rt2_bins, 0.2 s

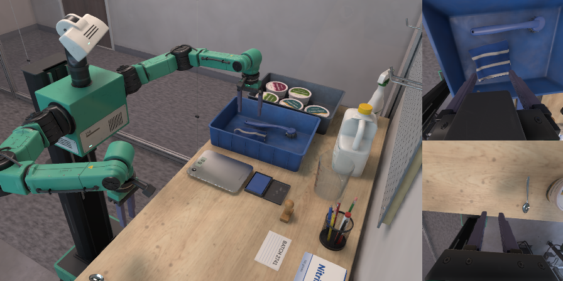R 430 -242 1038, -4 0 -100, 0 -100 0, 27. L 498 453 1049, 7 0 -100, 100 3 7, 75. Camera 936 -700 1807, -38 71 -60, 87 49 3

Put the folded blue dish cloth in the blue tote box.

0 128 128 128 128 128 128 169 103 124 129 128 128 128 17
